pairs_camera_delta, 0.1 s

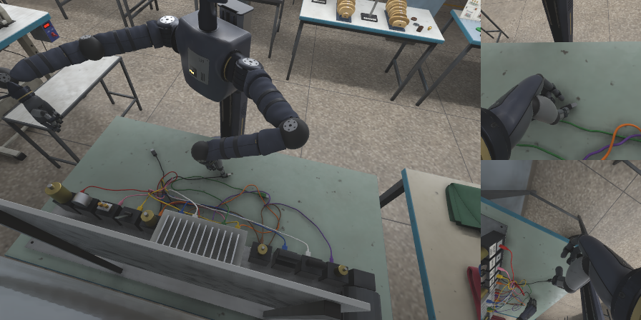R -717 -127 904, 83 56 8, -36 41 84, 10, tips 18 29 107, 18 65 108, 6 43 74, -10 41 66, -22 40 59. L -75 51 983, 36 73 58, 25 53 -81, 7, tips 15 -31 124, 15 -63 126, 6 -43 75, -10 -40 66, -21 -39 60. Base. Camera 862, 5 -57 -82

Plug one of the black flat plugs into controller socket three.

R: position x=+0 y=+0 z=+0 thumb thumb_x=+0 thumb_y=+0 thumb_z=-1 index index_x=+0 index_y=+1 index_z=+0 middle middle_x=+0 middle_y=+0 middle_z=+0 ring ring_x=+0 ring_y=+0 ring_z=+0 little little_x=+0 little_y=+0 little_z=+0 | L: position x=+0 y=+2 z=-1 grip=-1 thumb thumb_x=+0 thumb_y=-1 thumb_z=+0 index index_x=+0 index_y=+0 index_z=+0 middle middle_x=+0 middle_y=+0 middle_z=+0 ring ring_x=+0 ring_y=+0 ring_z=+0 little little_x=+0 little_y=+0 little_z=+0 | base forward=+0 left=+0 turn_left=+0.0
